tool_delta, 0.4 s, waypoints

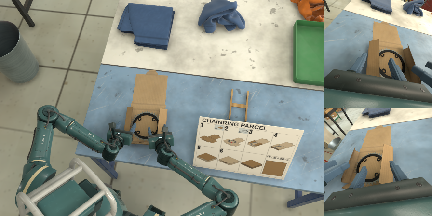R -94 1367 488, -20 57 79, 98 8 19, 65. L -239 1367 511, 21 57 80, 97 -5 -23, 62. Base. Camera 1455, -5 92 40, 100 5 0

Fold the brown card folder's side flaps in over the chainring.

R523457514506498526488 L542440542482500518462 B500500500
